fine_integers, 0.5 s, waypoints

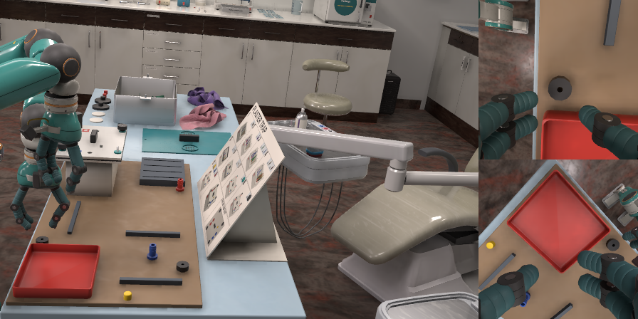R 393 -352 225, 0 0 -100, -75 66 0, 34, tips 0 -26 146, 12 25 147, -12 25 147. L 330 -245 76, -1 1 -100, 100 1 -1, 35, tips 0 27 145, 12 -25 146, -12 -25 146. Base. Camera 571 -1431 720, 14 92 -37, 99 -11 10
39344,-35189,22479,12859,-28617,3,3361,0,-2576,14563,1152,2477,14656,-1151,2513,14669,32986,-24455,7577,-21982,-22250,9,3489,0,2662,14527,1152,-2541,14612,-1152,-2534,14631,0,0,0

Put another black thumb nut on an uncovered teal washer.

39343,-35176,22469,12863,-28623,0,3397,0,-2573,14568,1151,2468,14662,-1152,2500,14667,33050,-24261,5415,-22025,-22281,86,3513,0,2673,14524,1151,-2465,14589,-1151,-2546,14627,0,0,0
